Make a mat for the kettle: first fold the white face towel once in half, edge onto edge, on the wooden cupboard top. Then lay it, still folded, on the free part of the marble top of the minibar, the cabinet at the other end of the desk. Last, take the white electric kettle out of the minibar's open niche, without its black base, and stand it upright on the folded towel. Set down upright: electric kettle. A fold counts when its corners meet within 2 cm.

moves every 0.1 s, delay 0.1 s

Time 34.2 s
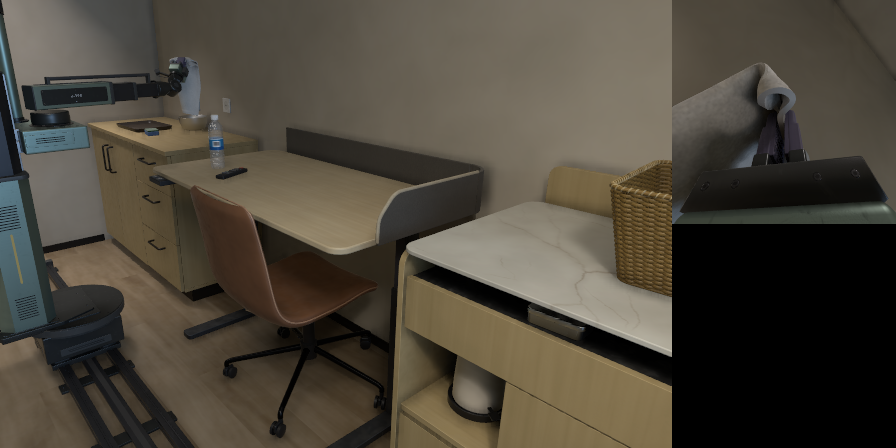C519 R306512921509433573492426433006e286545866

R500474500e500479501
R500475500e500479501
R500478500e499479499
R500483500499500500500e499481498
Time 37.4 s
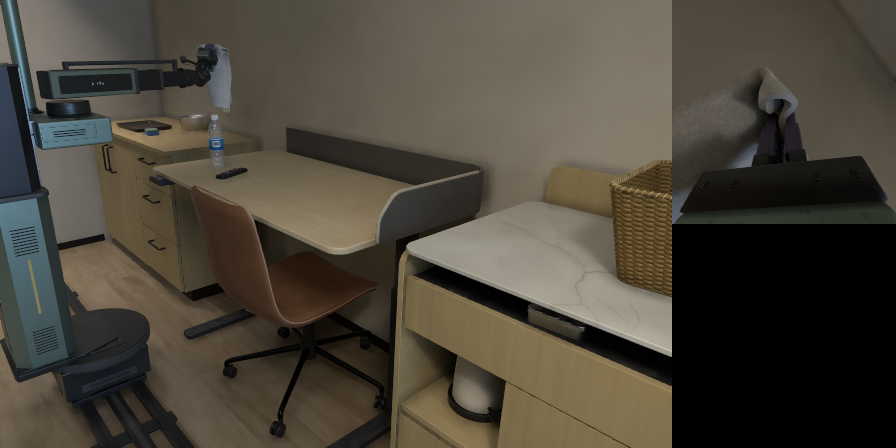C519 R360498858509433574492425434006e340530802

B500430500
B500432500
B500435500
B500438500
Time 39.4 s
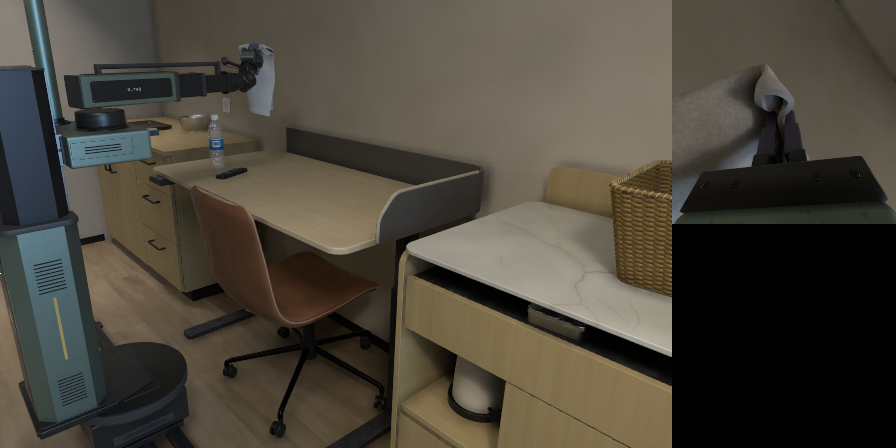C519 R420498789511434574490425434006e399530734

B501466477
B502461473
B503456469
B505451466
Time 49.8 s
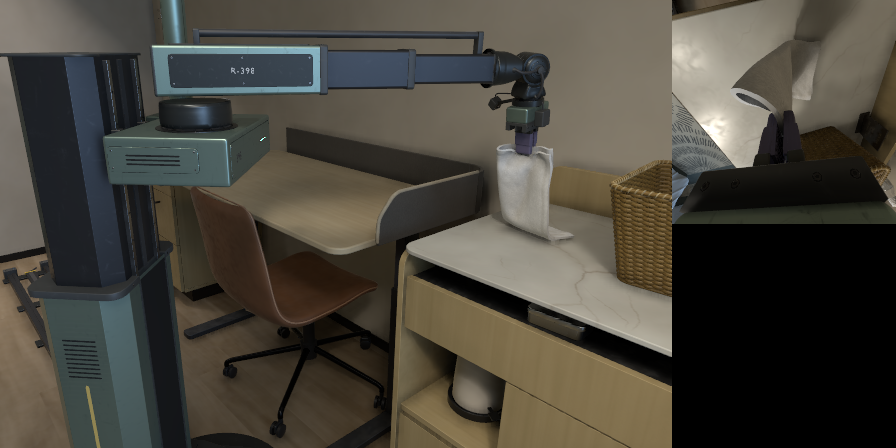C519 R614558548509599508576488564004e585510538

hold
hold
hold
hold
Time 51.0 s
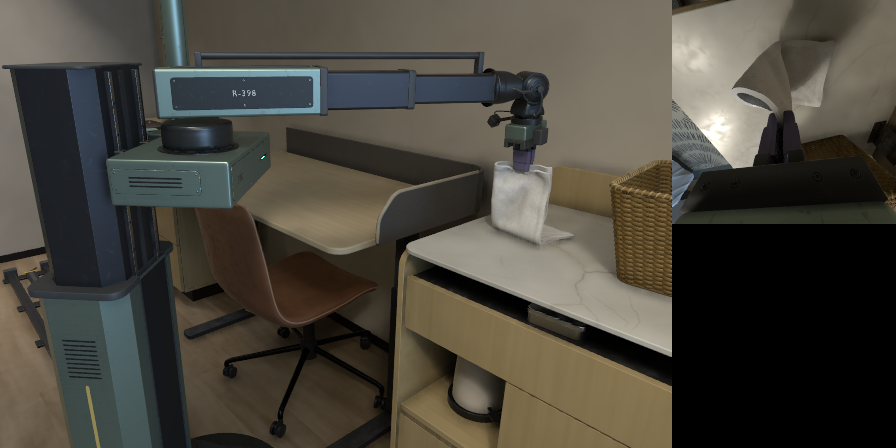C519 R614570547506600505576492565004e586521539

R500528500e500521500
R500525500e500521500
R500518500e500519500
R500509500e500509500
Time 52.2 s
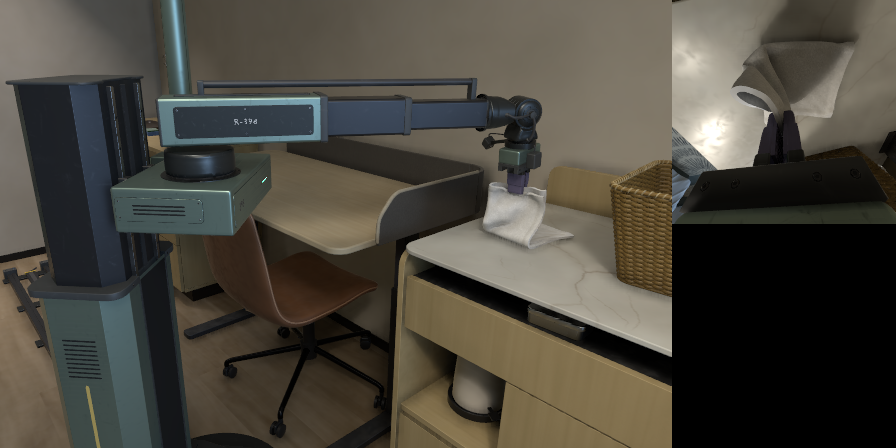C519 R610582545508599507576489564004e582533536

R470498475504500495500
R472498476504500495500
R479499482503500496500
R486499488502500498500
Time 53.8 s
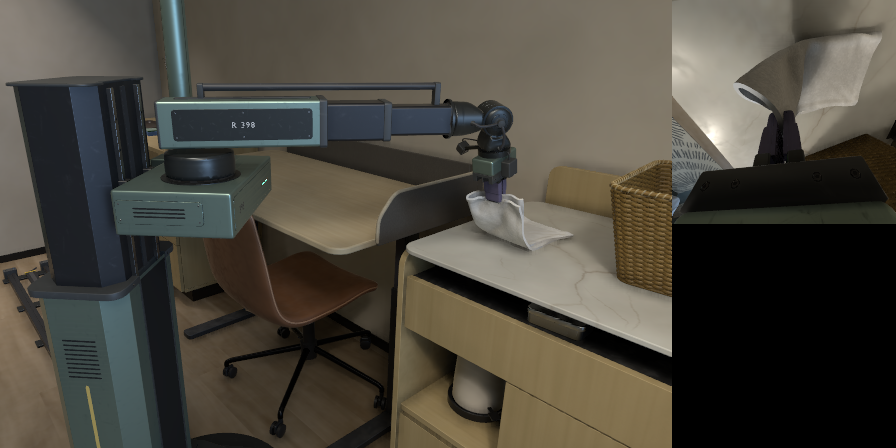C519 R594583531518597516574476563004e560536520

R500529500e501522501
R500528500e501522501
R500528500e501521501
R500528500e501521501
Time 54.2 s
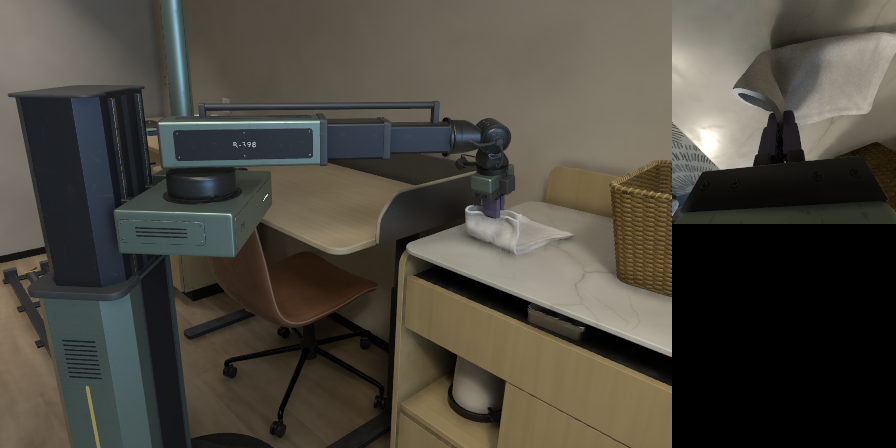C519 R594593531518597516574477563004e560546520

R500527500e501521501
R500525500e500521500
R500520500e499521499
R500512500e500512500
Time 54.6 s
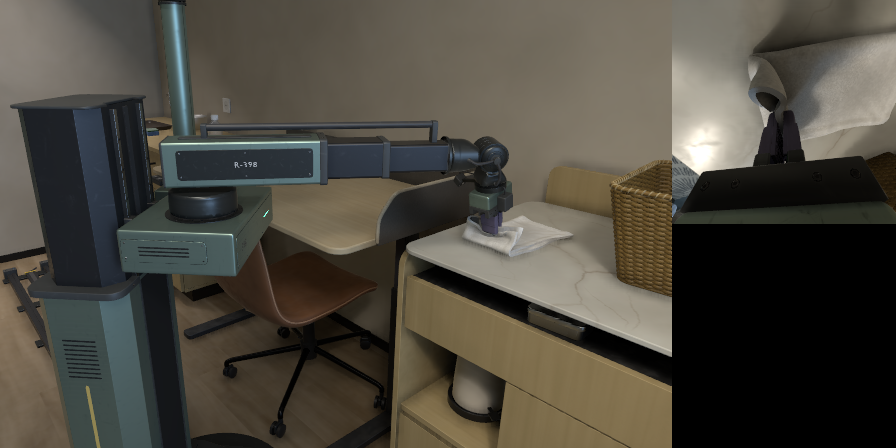C519 R594603531518597516574476563004e560556520

hold
hold
hold
hold
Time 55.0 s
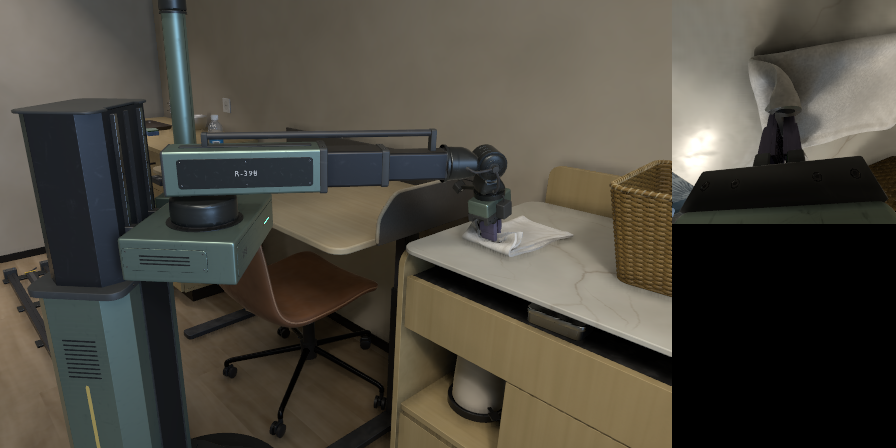C519 R594606531518597516574475563004e560559520

R496500496
R490500491
R485500487
R482500484499500500500
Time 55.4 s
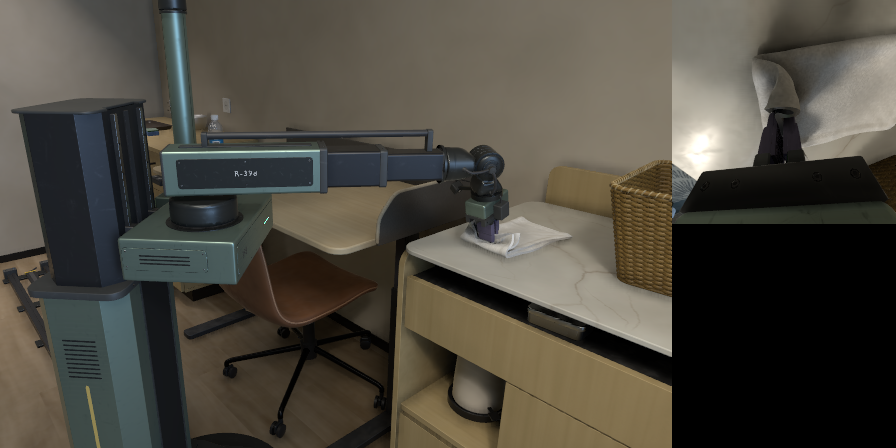C519 R590606527519597516574475563004e556559517

R481500483
R481500484
R486500488
R491500492500500500526
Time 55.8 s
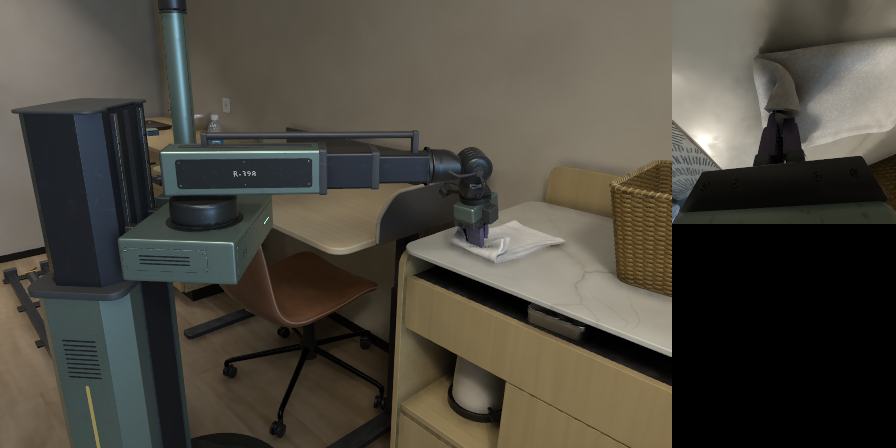C519 R583606521519597516574476563004e549559513

R494500495
R494500495500500500540
R494500495499500500540
R494500495499500500526
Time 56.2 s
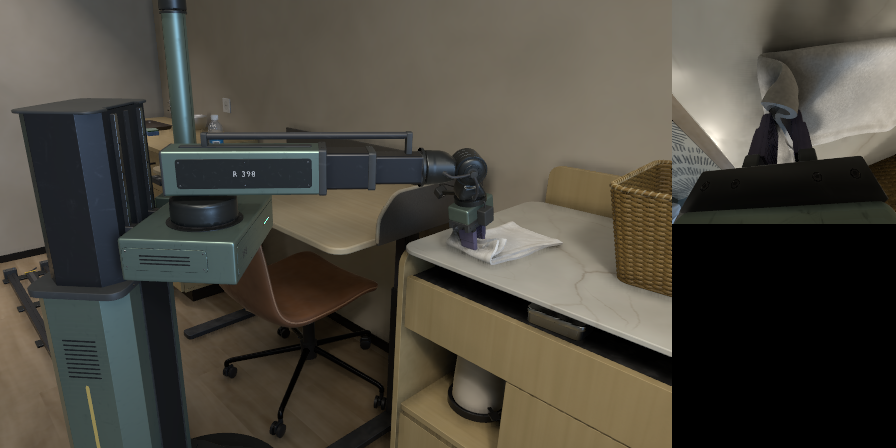C519 R579606518519597515574476563034e545559510

R496500497
hold
hold
hold
hold
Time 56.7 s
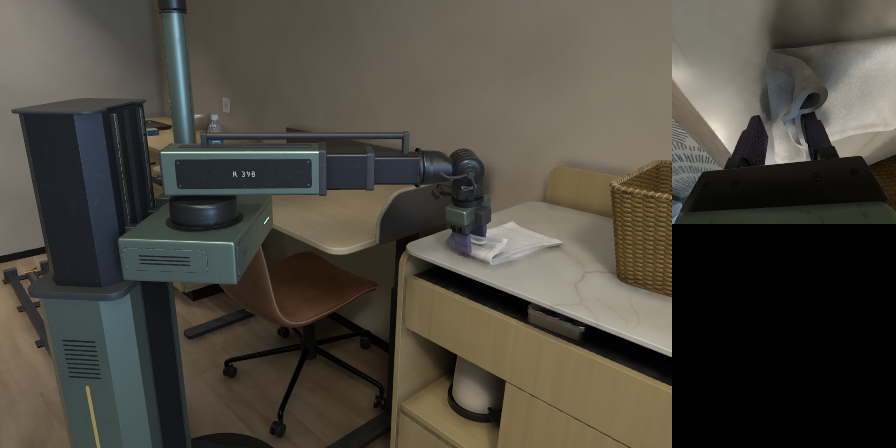C519 R578606518519597515574476563045e544559509

hold
R496500496500500501500
R491500492
R486500488500500501500
R484501486499500503500
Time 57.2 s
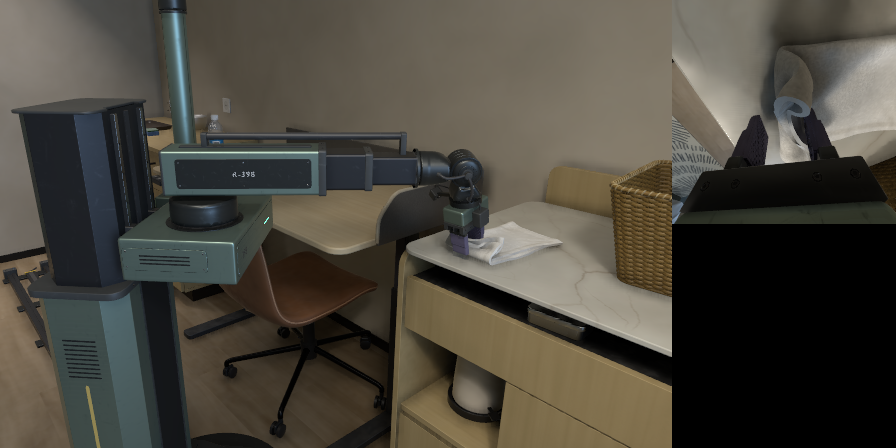C519 R576606515518597515574477563045e543559508

R484502486496500506500
R484503487493500508500
R485502488492500509500
R487501489492500509500
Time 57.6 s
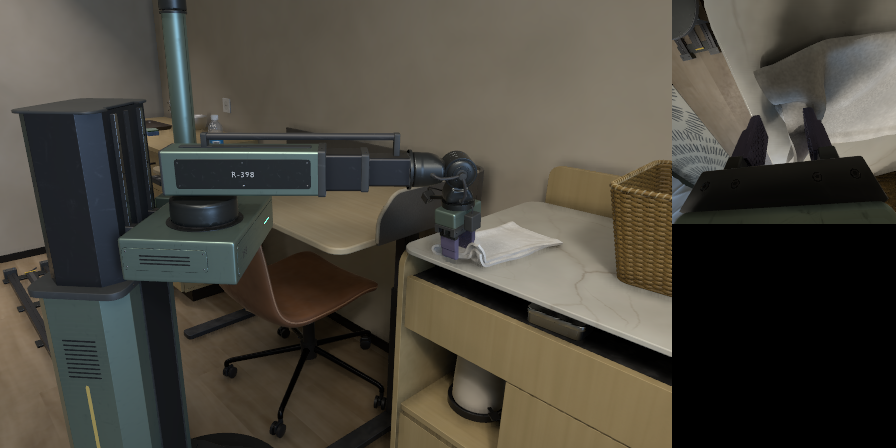C519 R568607509509599508575488564045e539559505

R491501492494500507500
R494501495496500505500
R497500497
R499500499
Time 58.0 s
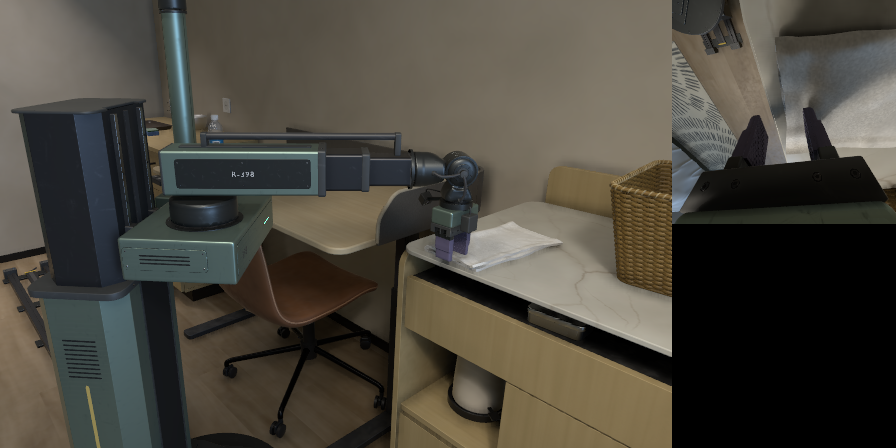C519 R565607506500600501576500565045e540559505

hold
hold
R502500502503502496500
R505499504508504491500
R509496506514507486500
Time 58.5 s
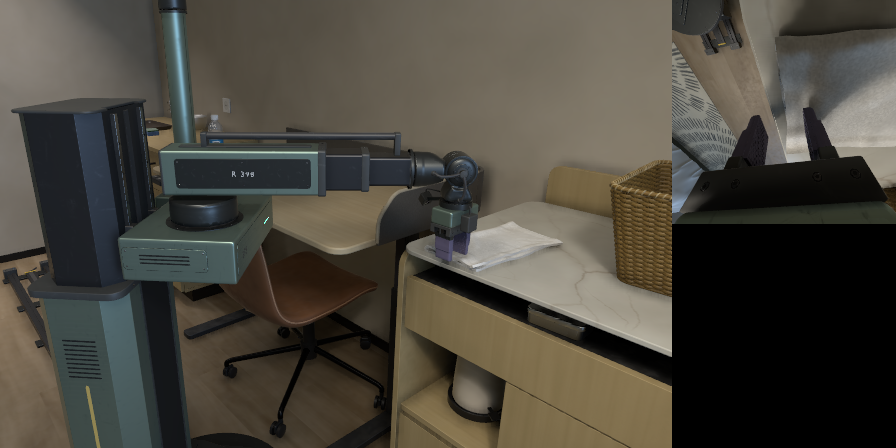C519 R565607506502600502577497564045e539559505

R515492508518511482497
R525490510517518486500
R535491512516524493500
R542494513516528499500
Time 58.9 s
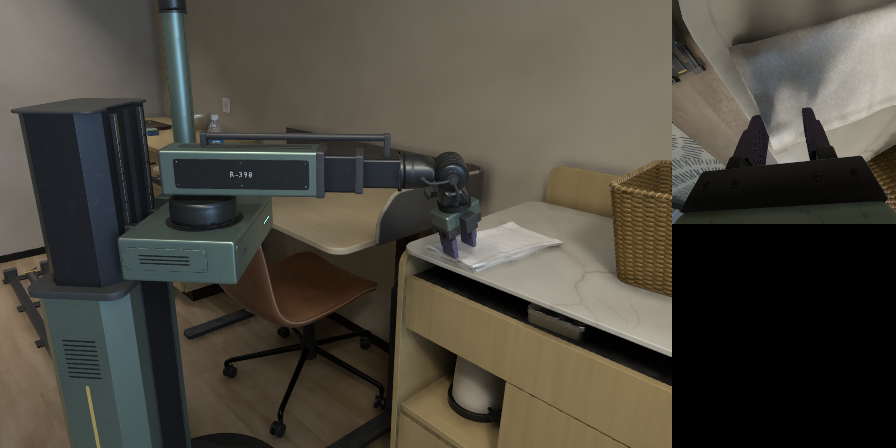C519 R572604510525594522583467545042e535559500

R546495514515531503500
R548495514515532504500
R548495514515532504500
R548498514512531506500
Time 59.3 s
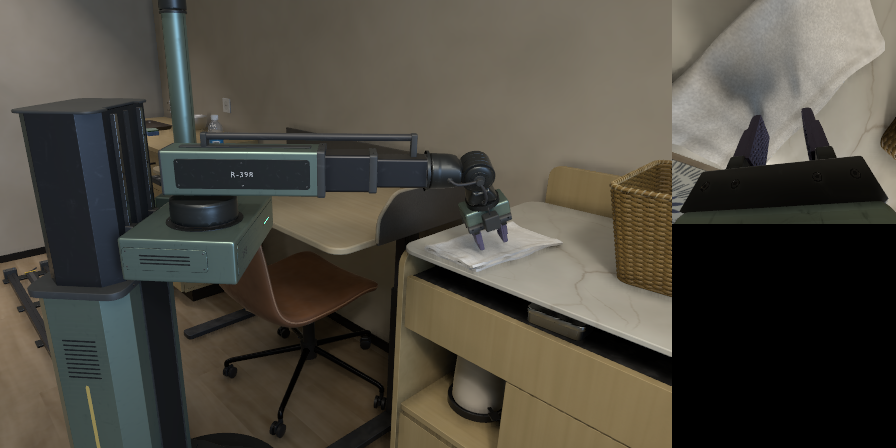C519 R594602516536589529593466489042e554559503

R550502514509531509500
R550505514506531512500
R550508514503531515500
R549509514501529517500
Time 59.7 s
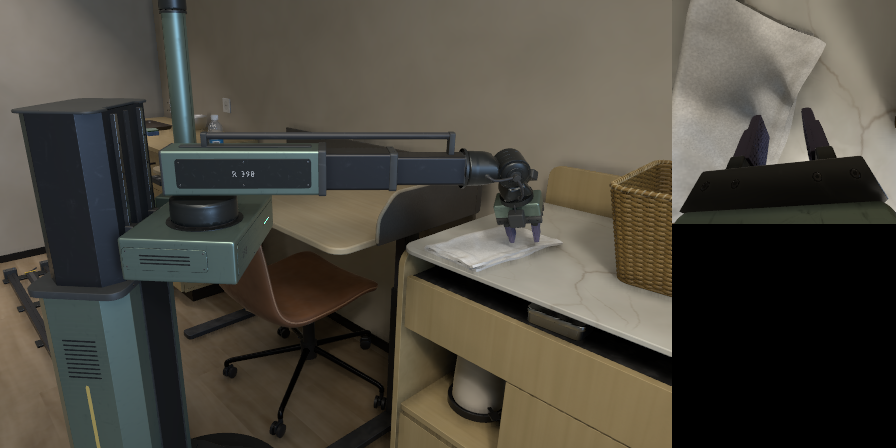C519 R613603522535590524583482448042e571559509

R544509513499526518500
R530508510494519518500
R516506506490510518500
R506503503490504515500
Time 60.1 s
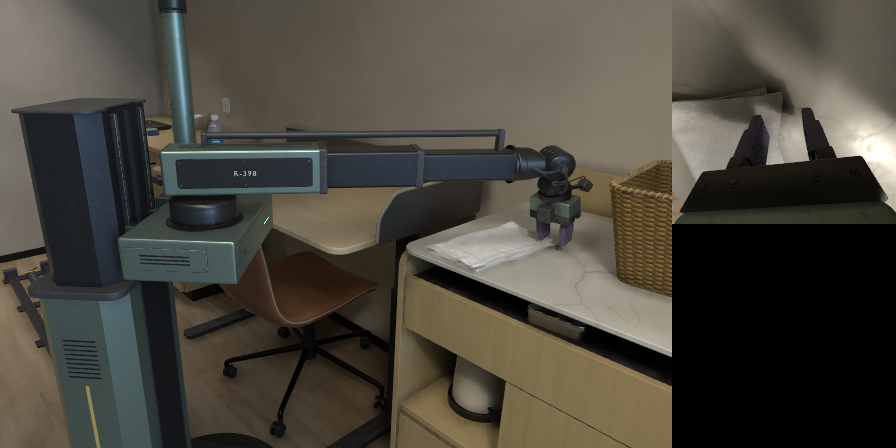C519 R631606527516598511560499420042e598559520

R502501502493502510500
R501500501497501505500
hold
hold
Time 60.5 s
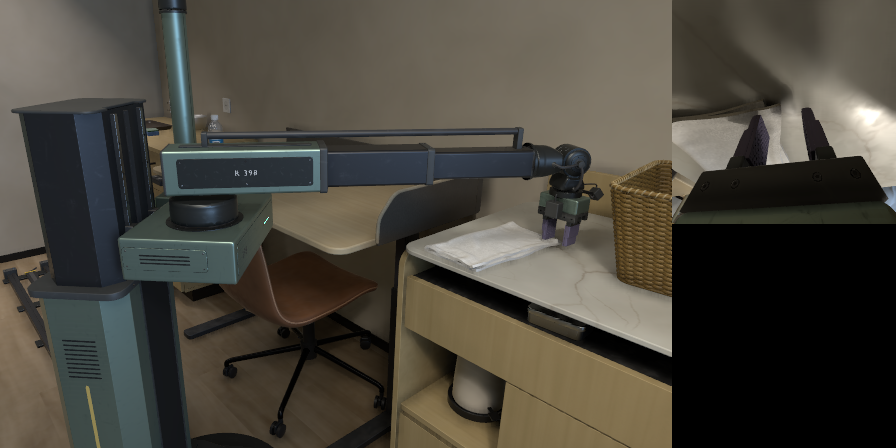C519 R633607528500600500556500417042e608559525

hold
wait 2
R500504500e499504500
R500509500e499509500
R500510500e500510500
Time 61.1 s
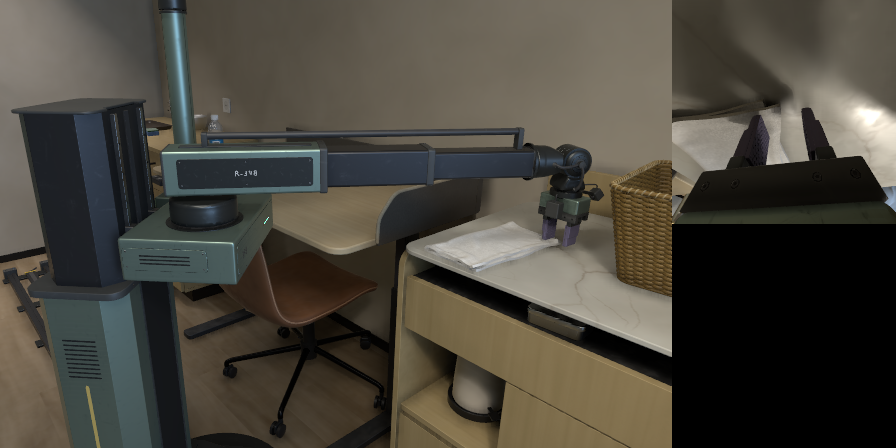C519 R633608528500600500556500417042e608559525

R500506500e500506500
hold
hold
hold
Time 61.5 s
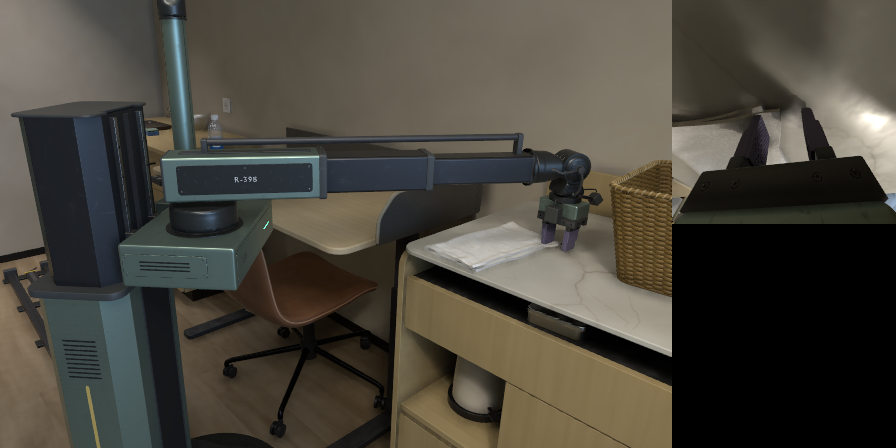C519 R633610528500600501556501417042e609562525

R500501500499500499487
R499501501498500499477
R498501503
R497501505499499500467
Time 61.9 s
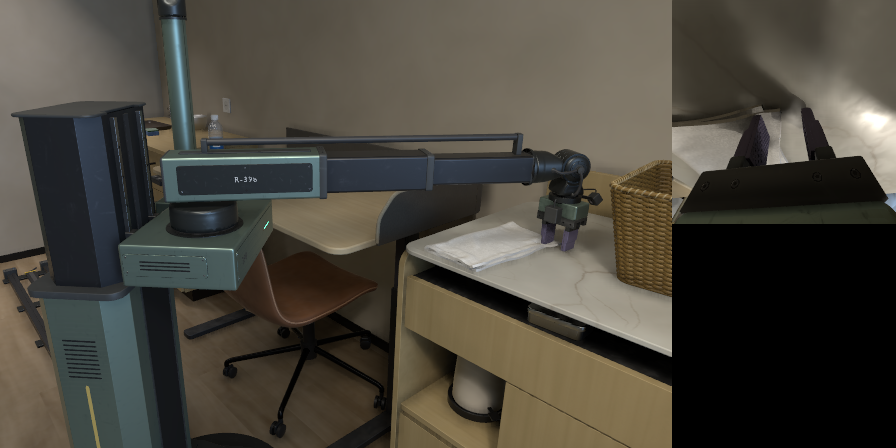C519 R632610529500600501556501417031e608562526

R498501503
R499501503499500499492
R499501503
R498501504499500500495
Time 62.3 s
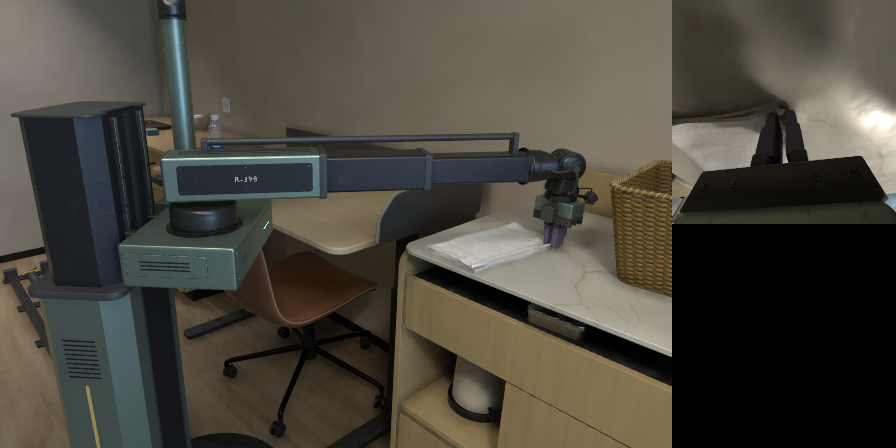C519 R631610530500600501557501418008e607562527

R498501505
R498501504
R499501504
hold
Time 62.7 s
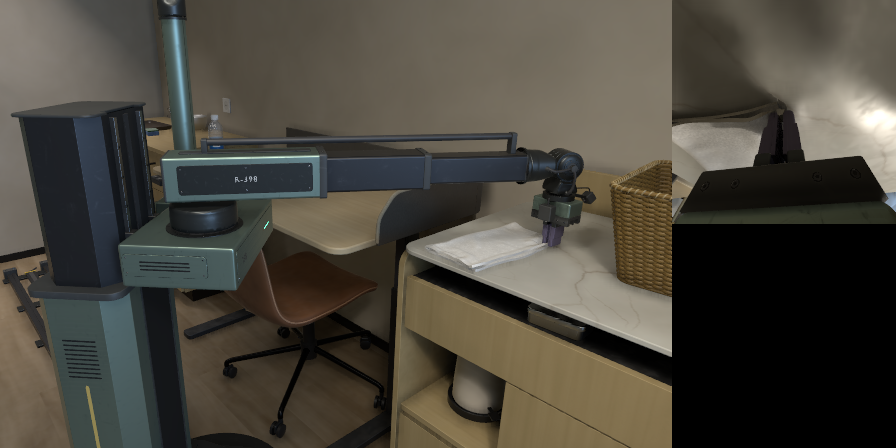C519 R630610531500600500556500417004e606562528

hold
R501501501500500500520
R502501500
R504501497
R505501495
hold
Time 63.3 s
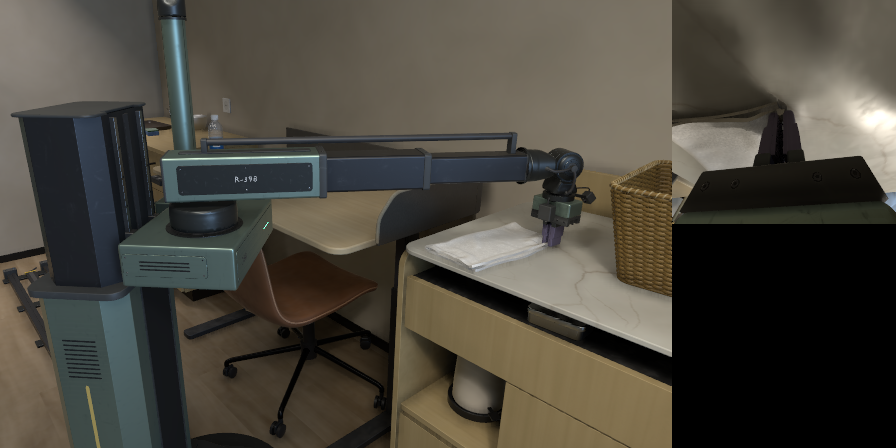C519 R631610531500600500556500417010e607562527

R502501500
hold
hold
hold
hold
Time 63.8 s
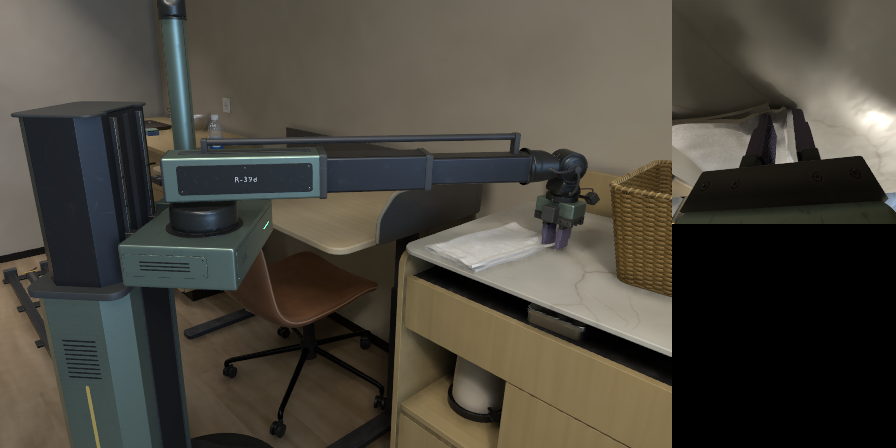C519 R631610530500600501556501417023e607562526

R501499502
R501493502e498492502
R500487501e498486502
R499485500e499485501
R500490500e499491501
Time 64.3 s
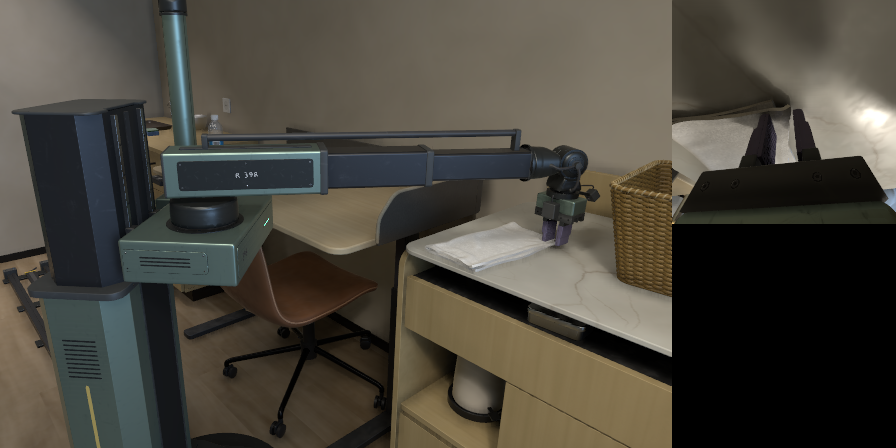C519 R632608530500600500557500418024e607559527

hold
hold
R501501498500500500509
R502500496500499500518
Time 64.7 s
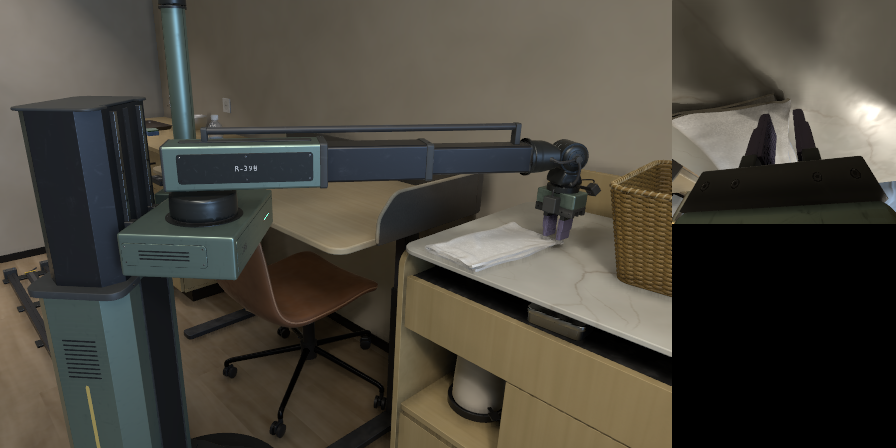C519 R632605530500600500556500417024e607556527

R503500496
R503500496
hold
hold
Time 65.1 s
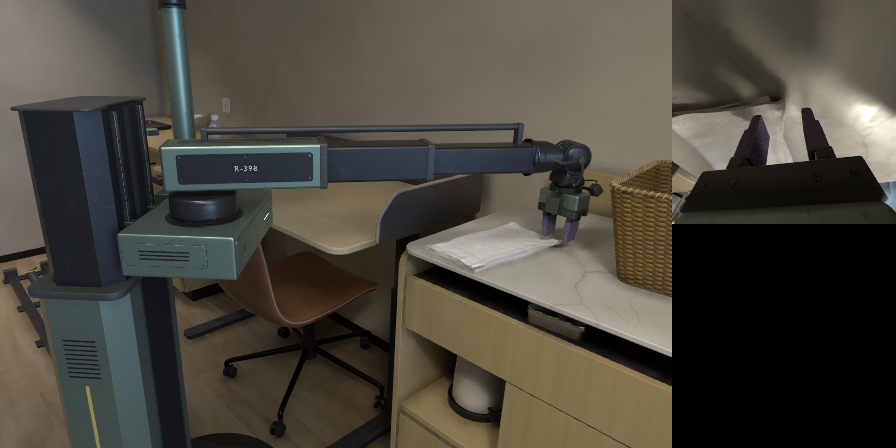C519 R633605528500600500557500418042e608556525

hold
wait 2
R500503500
R500508500e500508500
R500514500e500514500
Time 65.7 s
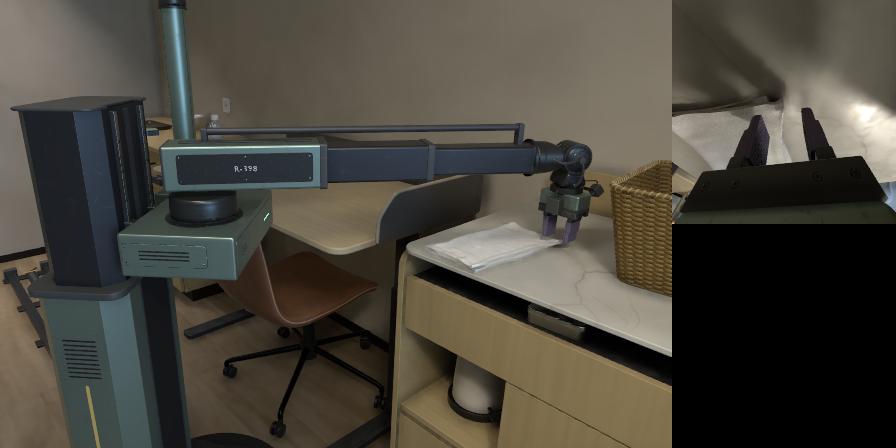C519 R633606528500600500557500418042e608557525

R500515500e500515500
R500509500e500509500
hold
hold
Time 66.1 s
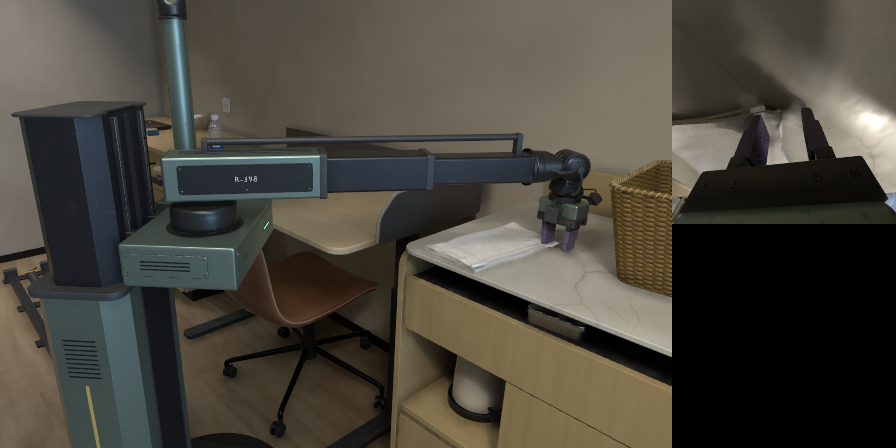C519 R633610528500600501557501418041e608562525

hold
R501502500499500499487
hold
R500501501498500499477
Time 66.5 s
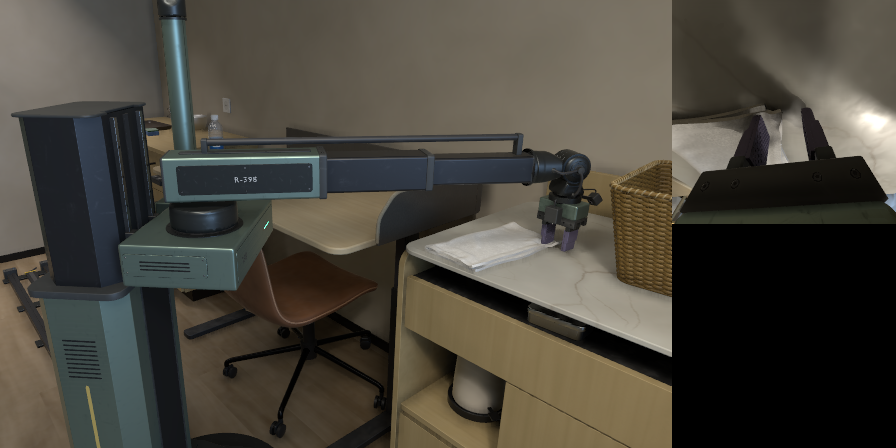C519 R633610528500600501557501418041e608562525

R499501502
R499502502499500499487
R499502503
R499501503499500500495
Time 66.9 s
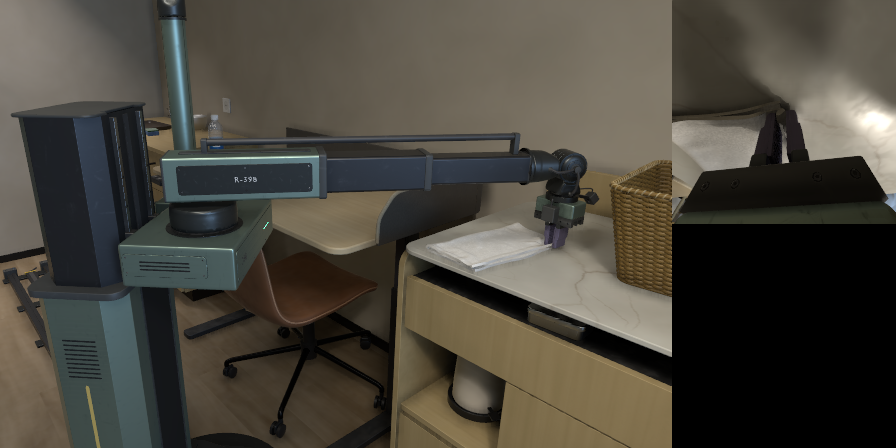C519 R631610530500600501557501418009e607562526

R498501505499500500495
R498502505
R497502505
R498502505
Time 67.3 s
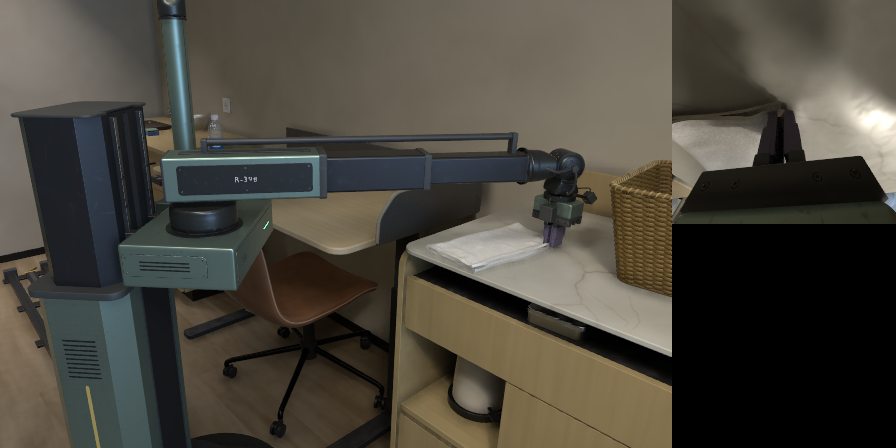C519 R631610531500600500557500418005e606562527

hold
hold
hold
R499501503504500501500
R498501504510500501500
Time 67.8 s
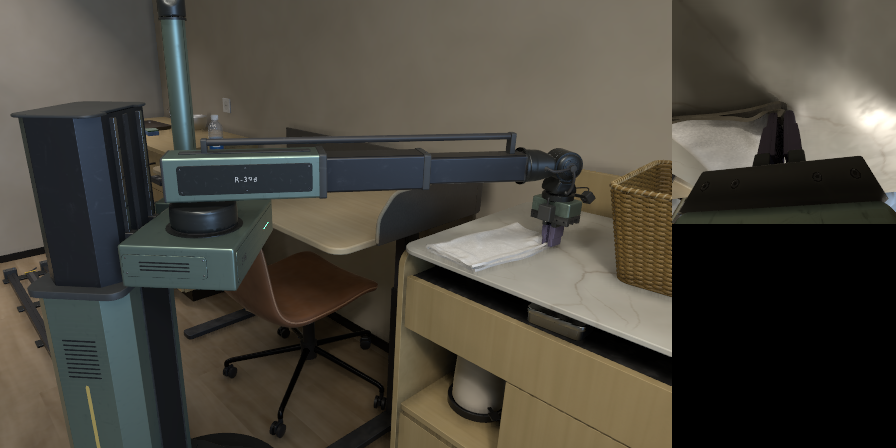C519 R630610531500600501557501418005e606562527

R497499505517500502500
R495494506523500503500
R492489508527500502490
R487482510529500501500
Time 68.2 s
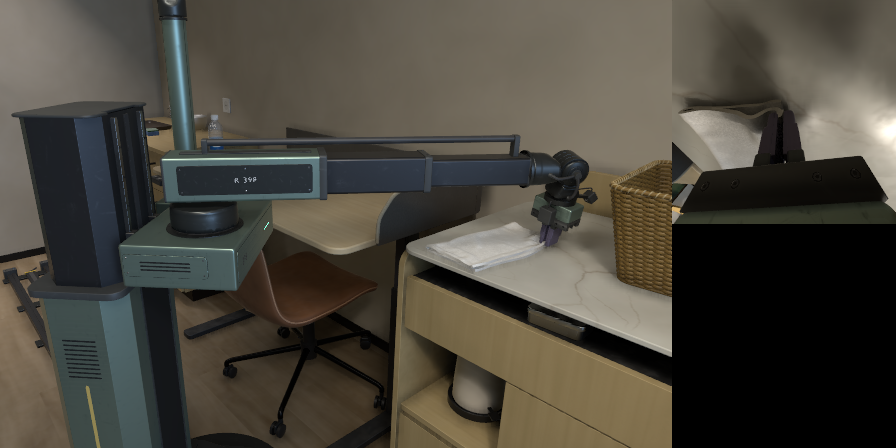C519 R629610533497597523557521420004e605562520

R482477512529500501500
R478473514529501501500
R474469516528500503500
R473468515526498506500
